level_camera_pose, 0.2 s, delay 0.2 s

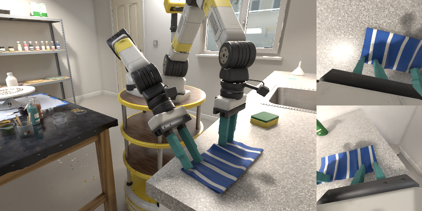R 85 294 406, 46 73 -51, -74 0 -67, 31. L 215 299 526, 0 100 0, -74 0 -67, 32. Camera 1224, 0 33 94, 100 1 0
R521574351546573449426500433031 L554575382500600500426500433032

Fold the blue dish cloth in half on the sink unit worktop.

R520574351546573449426500433032 L555575382500600500426500433032
